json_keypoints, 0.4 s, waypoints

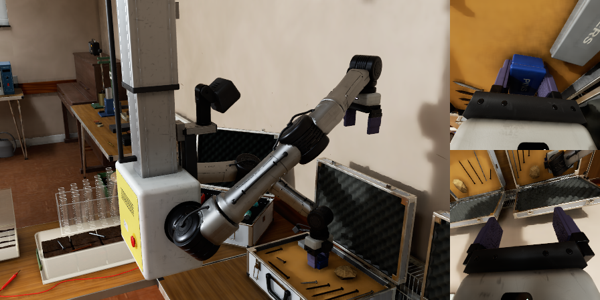R 584 -211 660, 0 0 -100, 0 100 0, 94. L 577 -48 113, 0 0 -100, 99 15 0, 46. Camera -357 -1268 1014, 40 87 -30, 91 -42 -1
{"right": {"points": [584.0, -211.2, 780.2, 584.0, -268.1, 660.2, 584.0, -154.1, 660.3]}, "left": {"points": [576.9, -48.2, 232.9, 609.2, -43.3, 112.8, 544.3, -53.4, 112.9]}}

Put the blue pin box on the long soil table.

{"left": {"points": [576.9, -48.2, 236.9, 607.0, -43.6, 116.8, 546.5, -53.0, 116.9]}}
